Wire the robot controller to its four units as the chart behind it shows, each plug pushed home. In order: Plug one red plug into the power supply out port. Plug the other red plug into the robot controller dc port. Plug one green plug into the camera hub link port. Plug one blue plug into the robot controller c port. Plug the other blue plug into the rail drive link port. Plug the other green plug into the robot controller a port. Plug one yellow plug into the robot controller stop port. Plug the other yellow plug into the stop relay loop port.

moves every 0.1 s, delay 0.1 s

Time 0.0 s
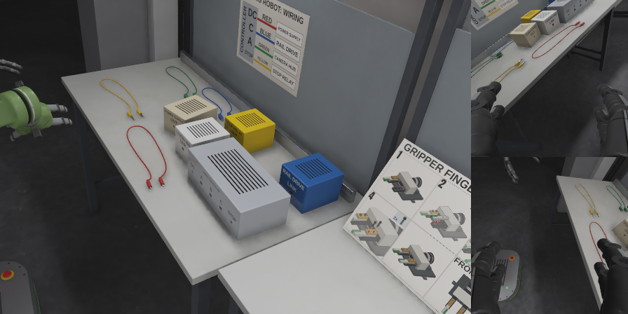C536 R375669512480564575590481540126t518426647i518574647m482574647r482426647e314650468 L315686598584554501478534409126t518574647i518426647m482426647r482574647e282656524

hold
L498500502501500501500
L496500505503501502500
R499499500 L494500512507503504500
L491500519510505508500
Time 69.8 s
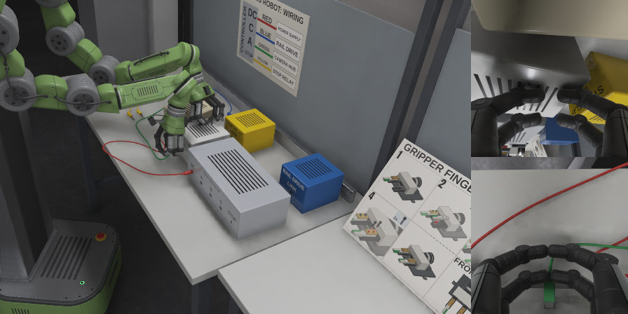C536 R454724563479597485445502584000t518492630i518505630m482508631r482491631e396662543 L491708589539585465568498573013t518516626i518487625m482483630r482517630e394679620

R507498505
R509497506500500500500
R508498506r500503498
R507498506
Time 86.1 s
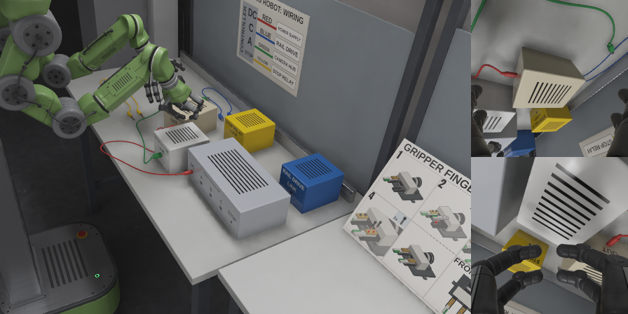C536 R473694581542587525416528546017t518484631i518516631m482516631r482483631e387676534 L448691626550587504537474589126t518593634i518408635m482407635r482592634e353679618

hold
L499499499
hold
hold
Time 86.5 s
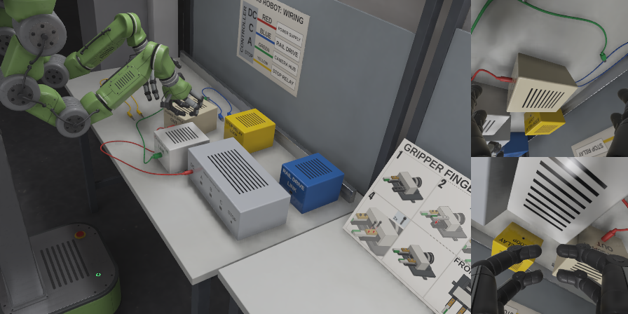C536 R473694586541587526414528543017t518484631i518516631m482516631r482483631e388676535 L446691629550587506534474591126t518593634i518408635m482407635r482592634e351679617

hold
Rt500495503i500505503m500505503r500496503
Rt500474511i500526512m500526512r500475512
Rt500443509i500558511m500558511r500442511
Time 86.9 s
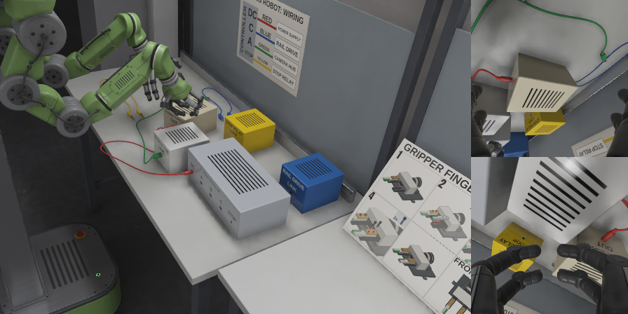C536 R473694586541587526414528543022t518481633i518519632m482519633r482481633e388676535 L446691629550587506534474590126t518593634i518408635m482407635r482592634e351679617

Rt500431497i500570499m500570499r500429499
Rt500444486i500559487m500559487r500441487
Ri500534485m500535484r500465484
Rt500487492i500516490m500516490r500484490
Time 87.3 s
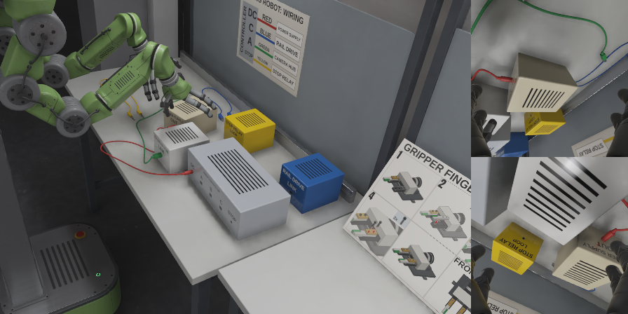C536 R473694586541587526414528543126t518407632i518592635m482592635r482408635e388676535 L446691629550587506534474590126t518593634i518408635m482407635r482592634e351679617

hold
hold
R500499497499499500500i500503498
R503498493498498499500
R507497486496496498500 L499499500499500500500
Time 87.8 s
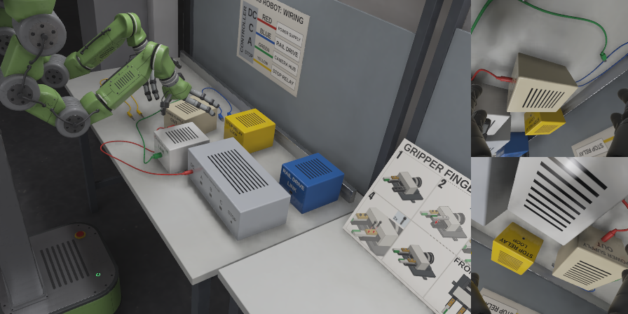C536 R473694585541588526414528542126t518399627i518600630m482602629r482398629e388676535 L446691629550587506534474590126t518593634i518408635m482407635r482592634e351679617

R512497478494493497500
R518496469491490496500
R522495460488487496500
R525495456487485498500
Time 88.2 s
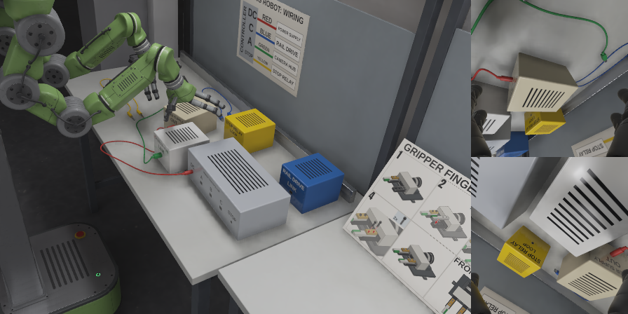C536 R479693576542588522411535530126t518399627i518602628m482602629r482398629e391676535 L446691629550587505534475591126t518593634i518408635m482407635r482592634e351679617

R527495455486485500500
R527496455487485502500
R527497455487484505500
R527498456488484507500
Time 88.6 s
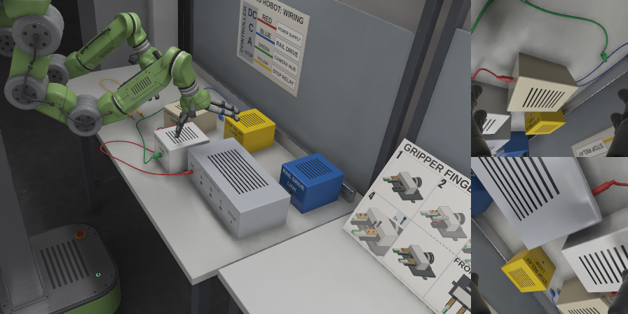C536 R491692556538592515407538501126t518399627i518602628m482602629r482398629e401673534 L446691629550587505534475591126t518593634i518408635m482407635r482592634e351679617

R527499457489484509500
R527501458490484511500
R526502460491484513500
R522502466493486513500
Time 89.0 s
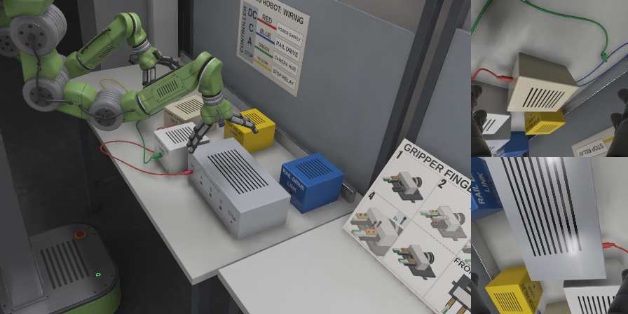C536 R503692536521597507407522471126t518399627i518602628m482602629r482398629e420664531 L446691629550587505534475591126t518593634i518408635m482407635r482592634e351679617

R518502473495489512500
R512501481496492508500
R507500488498495505500
R502499494499497502500
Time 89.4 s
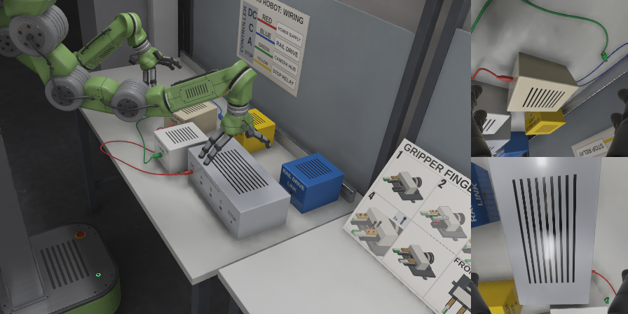C536 R511694523502600501412502453126t518399627i518602628m482602629r482398629e436654527 L447691629550587505534475591126t518593634i518408635m482407635r482592634e351679617

R500499499499499500500
R499499501
hold
L499500500
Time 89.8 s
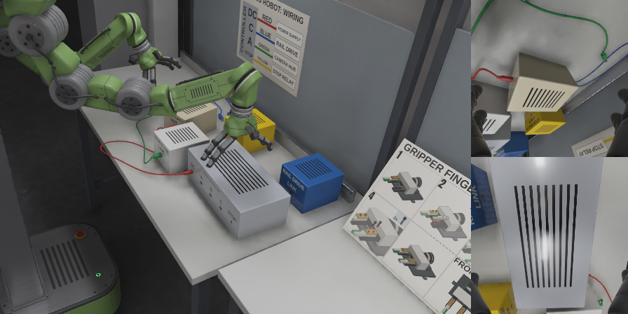C536 R512694522500600500413500451126t518399627i518602628m482602629r482398629e438652526 L446691629550587505534475591126t518593634i518408635m482407635r482592634e351679617

hold
hold
R498499501 L498499501
R498499502
hold
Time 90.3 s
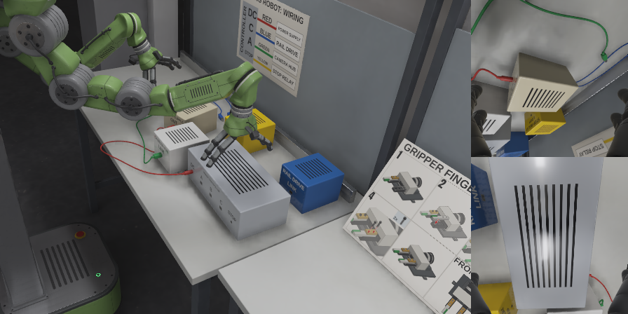C536 R512694522500600500413500451126t518399627i518602628m482602629r482398629e438653526 L446691629550587505534475591126t518593634i518408635m482407635r482592634e351679617

hold
R499500500
R499504500
R499509499
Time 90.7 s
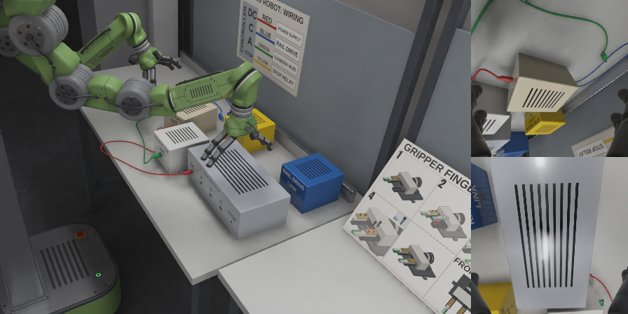C536 R512695522500600500413500451126t518399627i518602628m482602629r482398629e438653526 L446691629550587505534475591126t518593634i518408635m482407635r482592634e351679617

R499517499
R499523499
R498526499
R498525500
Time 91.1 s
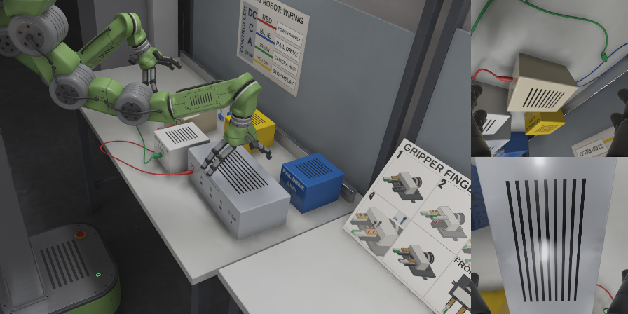C536 R513703522499600500413500451126t518399627i518602628m482602629r482398629e438657526 L446691629550587505534475591126t518593634i518408635m482407635r482592634e351679617

R498519500
R499512500
R499505501
hold
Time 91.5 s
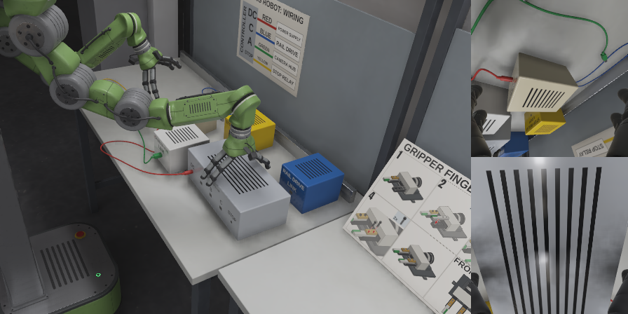C536 R513711522500600500413500451126t518399627i518602628m482602629r482398629e437661526 L446691629550587505534475591126t518593634i518408635m482407635r482592634e351679617

R498499500
R498499500t500503502i500497502m500497502r500503502
Rt500508507i500490506m500490506r500510506
Rt500512510i500487509m500487509r500513509
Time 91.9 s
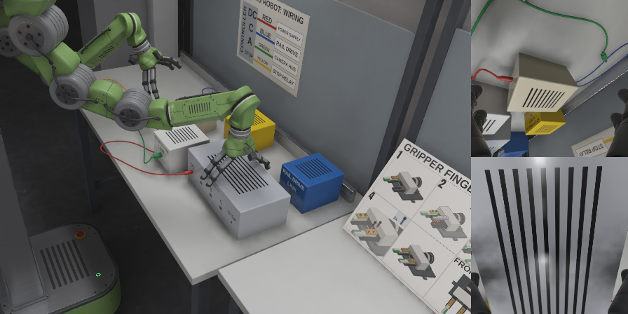C536 R513711522500600500413500451126t518400628i518601630m482600630r482400630e436661526 L446691629550587505534475591126t518593634i518408635m482407635r482592634e351679617

Rt500512509i500487508m500487508r500507504
Rt500503501i500495503m500495503r500506504
Rt500512505i500480510m500480510r500521511
Rt500522510i500465515m500464515r500538516
Rt500525511i500460515m500460515r500543516
Rr500542516
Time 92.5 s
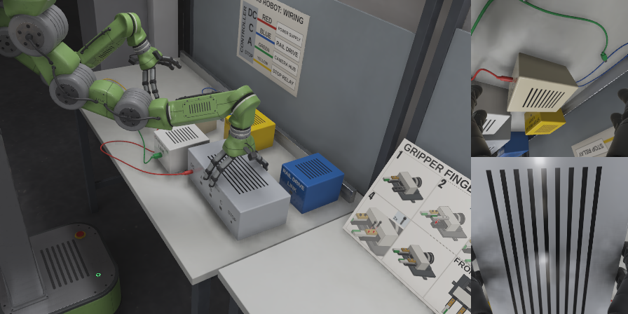C536 R513711522500600500413500451126t518408634i518592635m482592635r482406634e437661526 L446691629550587505534475591126t518593634i518408635m482407635r482592634e351679617

R495501498500501500500
R491501496500502500500m500461515
R486501492500504500500i500463514
R480501489500506499500
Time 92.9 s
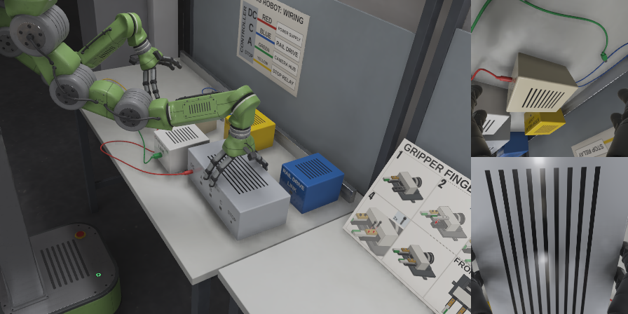C536 R512711521499600500412500452126t518407633i518590636m482591636r482405633e436661526 L447692630549587505534475591126t518593634i518408635m482407635r482592634e351679617

R477501487500507499500t500526512i500462514m500461514r500542517
R476501487500506499500
R479501488500505499500
R484501490500504499500
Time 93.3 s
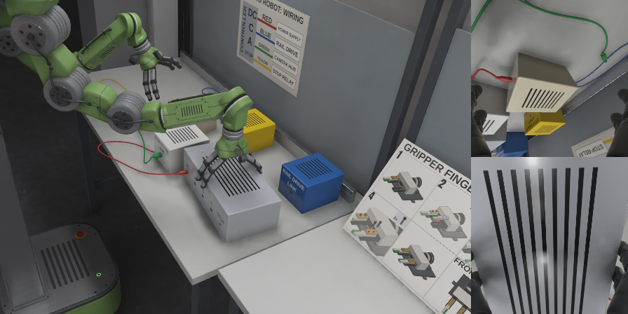C536 R506711518499600500409499458126t518405632i518589637m482589637r482404632e431663525 L446692630550587505534475591126t518593634i518408635m482407635r482592634e351679617

R488501493500503498500
R492501495t500520510i500472511m500472511r500531515
Rt500506504i500491505m500491505r500510507 L498499500
R494501496t500499500i500501500m500501500r500499500
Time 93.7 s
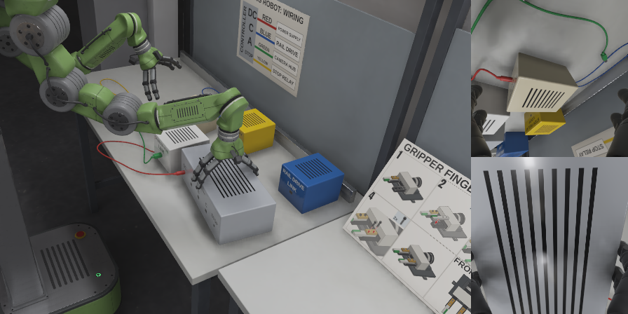C536 R504711516499600500408499461126t518404631i518589637m482589637r482402631e429664524 L446692630550587505534475591126t518593634i518408635m482407635r482592634e351679617

Rt500499499i500501499m500501499r500499500
Rt500500499i500502498m500502498r500499500
Rt500500499i500503498m500503498r500500501
Rt500498498i500509495m500508495r500501500
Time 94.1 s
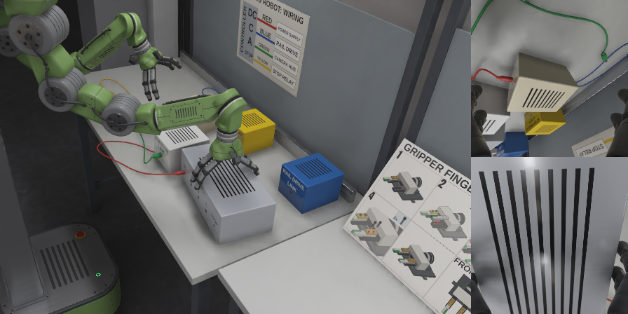C536 R503711516499600500408499461126t518400628i518590636m482590636r482397628e428665524 L446692629550587505534475591126t518593634i518408635m482407635r482592634e351679617

Ri500511494m500511494
Rt501499499m500509494r500503502
Ri500505497
hold
hold
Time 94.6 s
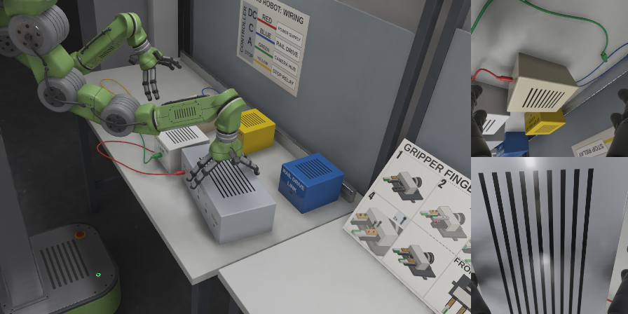C536 R503711516500600500408500461126t519399627i518602629m482601629r482397628e428665524 L446692630550587505534475591126t518593634i518408635m482407635r482592634e351679617

R497494499
R497487498e501498499
R497476499500500497500e499497500
R497468500500500493500
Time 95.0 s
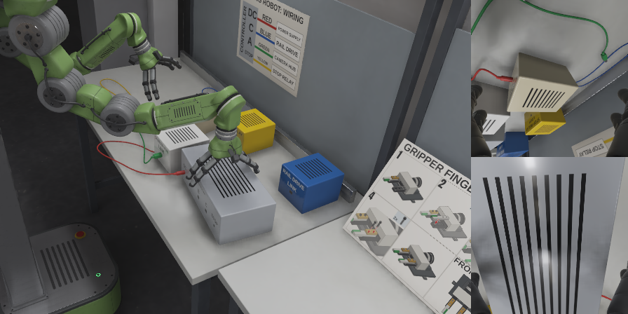C536 R502708515501600500408501461126t519399627i518603629m482601630r482399629e428665524 L446692629550587505534475591126t518593634i518408635m482407635r482592634e351679617

R496467501499500484500t500500499r500499499
R495470501498500475500
R495474501497500473500
R495480501497500477500t500498499
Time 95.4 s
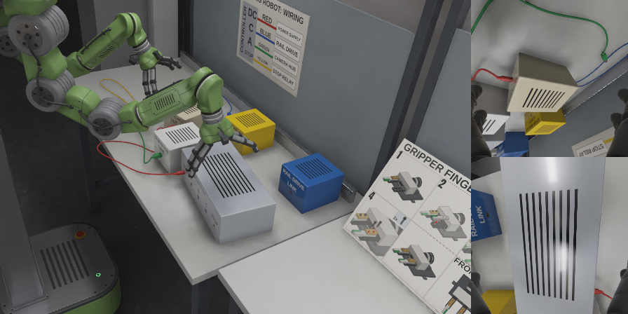C536 R502693515534594497413530461126t519401628i518603629m482601630r482399630e414672525 L446691629550587505534475591126t518593634i518408635m482407635r482592634e351679617

R497487501498500484500
R499492500499500490500
R499497500500500495500
R499499500
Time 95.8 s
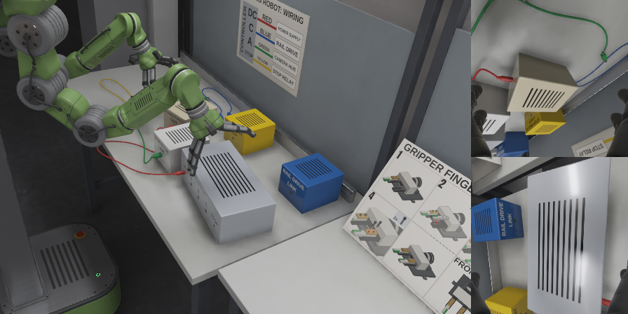C536 R502689515549587496419544460126t519399627i518603629m482601630r482399630e408677526 L446691629550587505534475591126t518593634i518408635m482407635r482592634e351679617

hold
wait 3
Lt500499501m500501500r500499500
Lt500494505i500505504m500505504r500495504
Lt500488509i500511508m500512508r500489508
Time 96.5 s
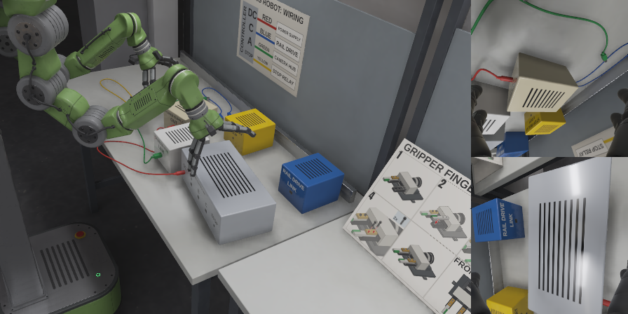C536 R502689515549587496420544460126t519399627i518603629m482601630r482399630e407677526 L446691629550587505534475591126t518592634i518408635m482408635r482592635e351679617

Lt500484511i500516511m500516511r500484511
Lt500487508i500514509m500514509r500486509
Lm500509505
Li500505502
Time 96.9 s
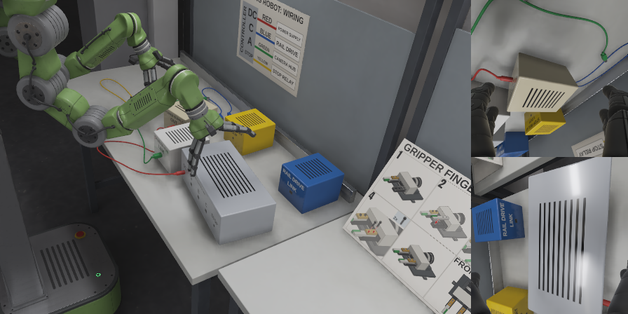C536 R502689515549587496420544460126t519399627i518603629m482601630r482399630e407677526 L446691629550587505534475591126t518577645i518421644m482421644r482579644e351679617

Lr500498501
hold
Rt500501501i500498501m500501500r500499500
Rt500507507i500492506m500494505r500506505
Rt500517514i500482512m500483512r500517512
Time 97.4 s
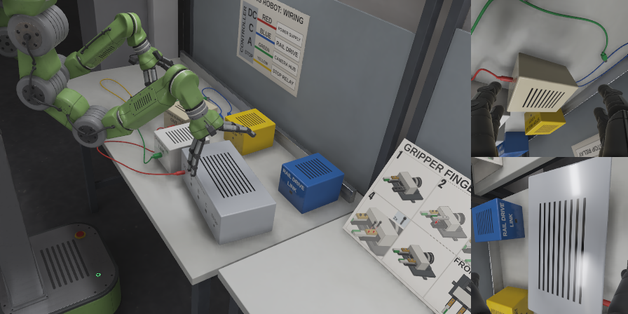C536 R502689515549587496420544460126t519399628i518601630m482602629r482398629e407677526 L446691629550587505534475591126t518574647i518426647m482426646r482574647e351679617

Rt500524517i500476515m500475516r500525516
Rt500520513i500479513m500478513r500522513
Ri500487507
Rm500494503r500506503
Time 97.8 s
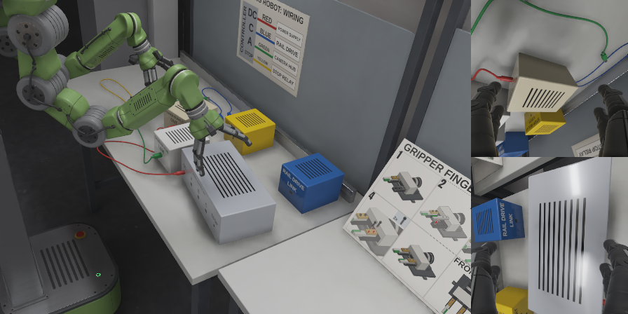C536 R502689515549587496420544460126t519423645i518578645m482578645r482422645e407677526 L446691629550587505534475591126t518574647i518426647m482426646r482574647e351679617

hold
hold
R498499499501503500500t500506500i500494500m500494500r500506500 L497499505501501500500t500494500i500506500m500506500r500494500
R498499497503507499500t500511500i500489500m500488500r500512500 L495498512502501500500t500489500i500511500m500512500r500489500
R499500495507512499500t500511500i500488500m500489500r500511500 L493497522504501501500t500489500i500512500m500512500r500488500
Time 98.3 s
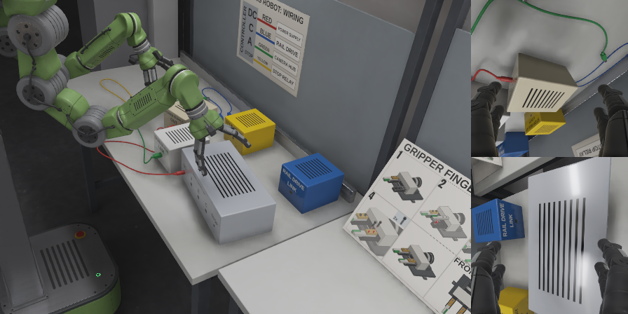C536 R502689515549587496419544462126t519427647i518573647m482573647r482427647e407677526 L446691630550587506534474590126t518573647i518428647m482427647r482573647e351679617

R498501493510518499500t500509499i500489499m500490499r500510499 L490497531505502501500t500491500i500511500m500511500r500489500
R498502490512525499500t500506500i500489500m500489500r500511500 L487498542507503502500t500493500i500511500m500512500r500489500
R498503489515530498500t500505500i500488500m500489500r500511500 L484500551509503502500t500494500i500511500m500512500r500489500
R498504489517533497500t500505500i500487500m500488500r500512500 L484502554510503502500t500495500i500511500m500512500r500489500
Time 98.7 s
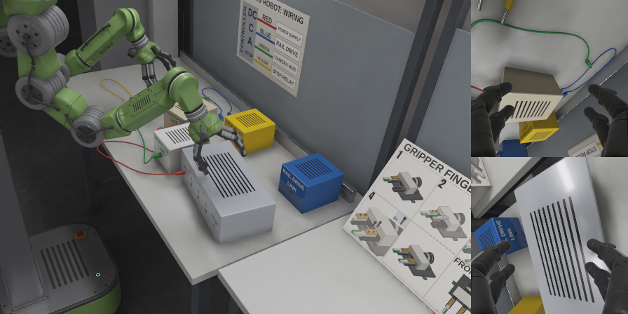C536 R502690512549587495413549492101t519441647i518558646m482558647r482442647e407676525 L442691644548587511538468587101t518559647i518443647m482443647r482558647e350679620

R498503488517533497500t500507500i500488498m500489499r500511499 L484504552509503503500t500494500i500511498m500512497r500489499
R498503489517533497500t500508499i500488492m500489494r500511494 L486505545508502503500t500493500i500511493m500512492r500489494
R498504490517534497500t500508500i500487487m500488489r500512489 L489505536507501502500t500491499i500512488m500513486r500488489
R499503491517534497500t500509498i500488486m500487485r500513485 L492504524505501501500t500491498i500512486m500511487r500487485
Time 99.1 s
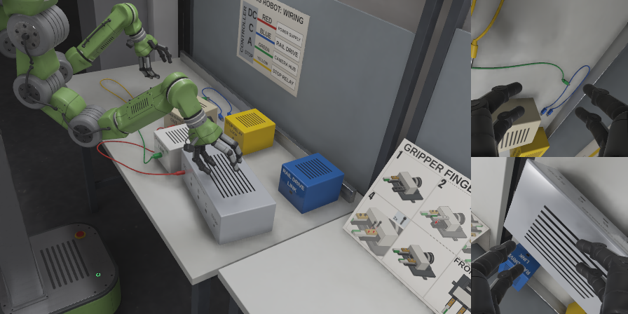C536 R501692506549587493429545553074t519450647i518540642m482542644r482458644e405676524 L435693668545587520544459580075t518551647i518459643m482461642r482541644e349680626

R500503491517534497500t500509495i500489491m500489489r500511489 L494502513503501500500t500491494i500511490m500510491r500489489
R501503491517534496500t500509491i500490496m500489494r500511494 L496500506t500491491i500511495m500510496r500490494
R501503492517534496500t500510488i500490499m500490498r500510498 Lt500490488i500508498m500503499r500492498
R502502493517533496500t500511489i500495500m500489500r500511500 Lt500488490i500505500m500505500r500495500
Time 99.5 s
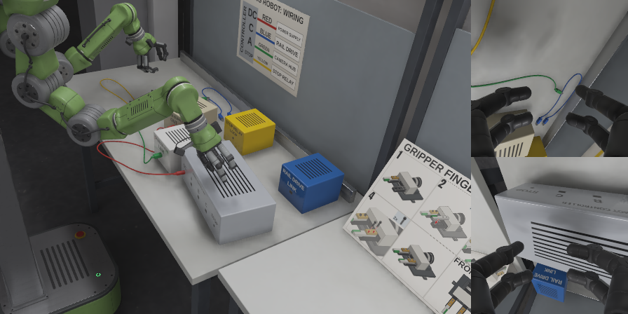C536 R502694502549587490469528591048t519462640i518526631m482527631r482473631e405674524 L433694674545586523545456578049t518538639i518473631m482474631r482528631e349681626

R502502493516531495500t500510493i500495500m500495500r500505500 Lt500490493i500503500r500497500
R502501494513526496500t500508497i500496500m500496500r500504500 Lt500492497
R502500496511521497500t500508499m500498500r500502500e502501499 L499500500t500503501i500503499m500502499r500497499
R501500497507515497500e502501499 Lt500496498i500510496m500510496r500489496
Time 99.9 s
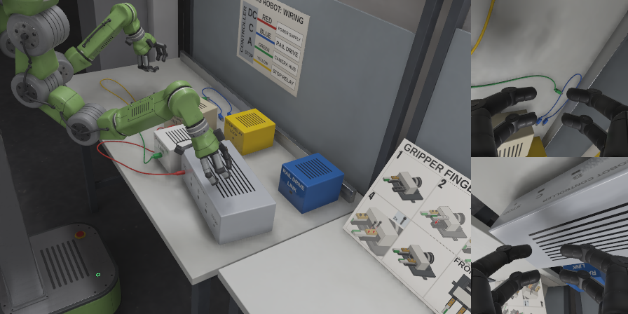C536 R503695499549586488509508599031t519473631i518520631m482520631r482480631e405674523 L433694674545586523545456578034t518527631i518477631m482477631r482524631e349681626

R500500498504508498500t500505500 Lt500499499i500501499m500501499r500499499
R499499500502503499500t500504500 Lt500492497i500505498m500506498r500495498
R499499500501501500500t500501499i500496499m500496499r500504499 Lt500498500i500494502m500495502r500506502
Rt500501500i500499500m500499500r500501500 Lt500499501r500504502
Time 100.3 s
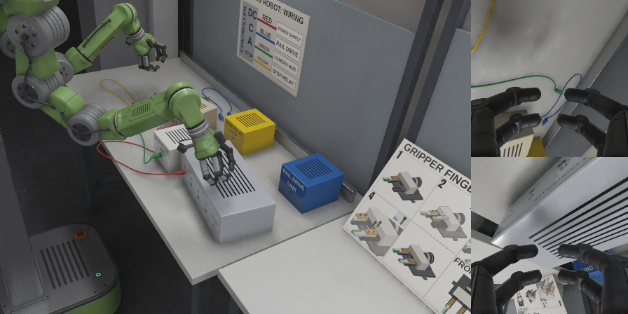C536 R504695499549586488524500597023t519480631i518518631m482518631r482482631e405674523 L433694674545586523545456578027t518524630i518482629m482481629r482519629e349681626

Rt500501500i500501500 Li500495502
Ri500502500m500502500r500498500
hold
Rt500501500m500501500r500499500
R498498500
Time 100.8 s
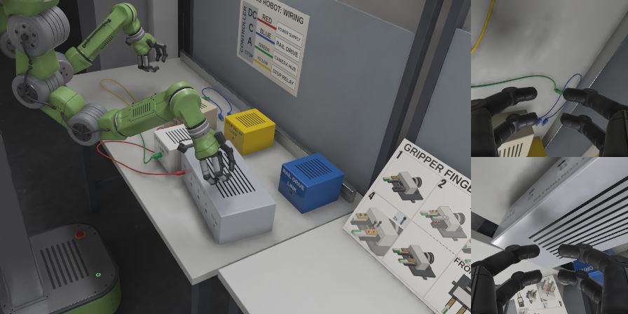C536 R504695498549586488524500597021t519481631i518518630m482518630r482482630e406674523 L433694674545586523545456578030t518523631i518477631m482477630r482522631e349681626

hold
hold
hold
B501500497
B503499488
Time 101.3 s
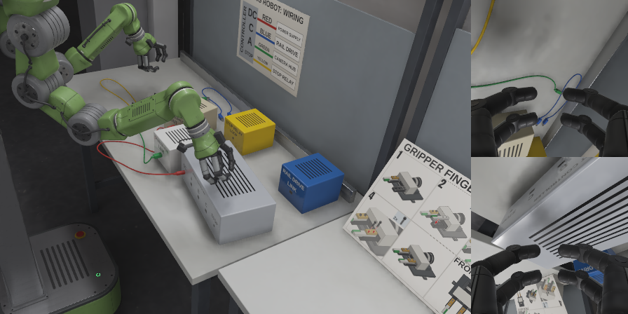C536 R504695498549586488524500597020t519482631i518518630m482518630r482482630e405674523 L433694673545586523545456578030t518523631i518477631m482477630r482522631e349681626

B505497475
B508496462
B511495450
B513494441
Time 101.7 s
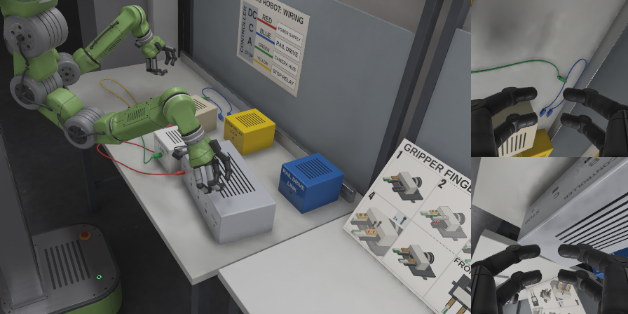C536 R500695484548586483533500594020t519482631i518518630m482518630r482482630e405674518 L446694665547586519552456573030t518523631i518477631m482477630r482522631e356681626

R500500499 B514493434
B515493429
B515492426
B515492427
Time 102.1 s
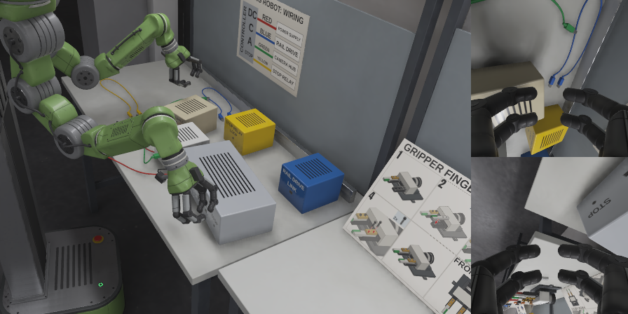C536 R486695448542586473554500584020t519482631i518518630m482518630r482482630e401674503 L476694636550586507568456559030t518523631i518477631m482477630r482522631e380681619

B514493430
B513494436
L499499501500500500500 B512494443
B510495453
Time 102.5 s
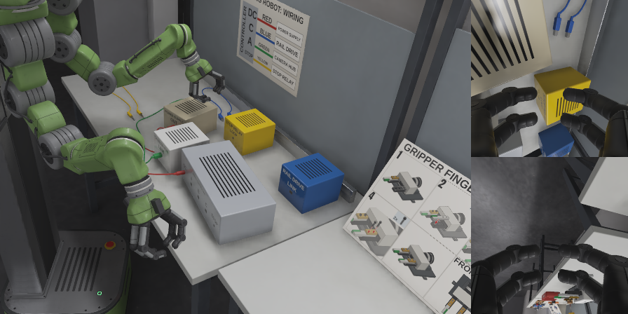C536 R469695423537586466568500573020t519482631i518518630m482518630r482482630e396674494 L493694611550586499577456546030t518523631i518477631m482477630r482522631e394681612

B508497465
B505498479
B502499491
hold
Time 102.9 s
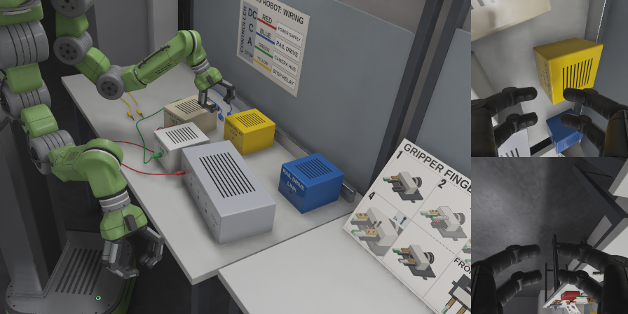C536 R459695412534586462575500566020t519482631i518518630m482518630r482482630e391674488 L500694596550587494581456539030t518523631i518477631m482477630r482522631e403681605

hold
hold
hold
hold
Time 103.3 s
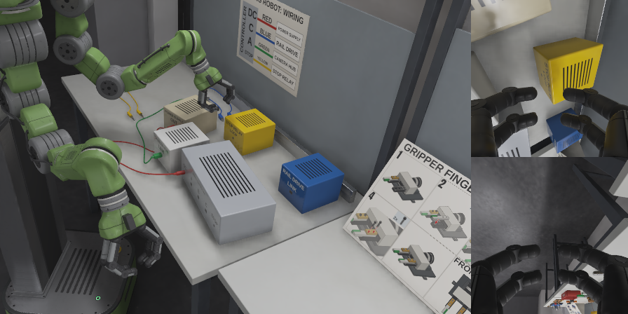C536 R458695412534586462575500566020t519482631i518518630m482518630r482482630e391674488 L500694596550586494581456539030t518523631i518477631m482477630r482522631e403681605

Rt500495500i500505500m500505500r500495500 L501499505500500501500t500494500i500505500m500505500r500495500
L502499512501500503500
L505500522501500505500i500505500r500495500
L509503531501500508500t500499499i500502499m500502499r500498499
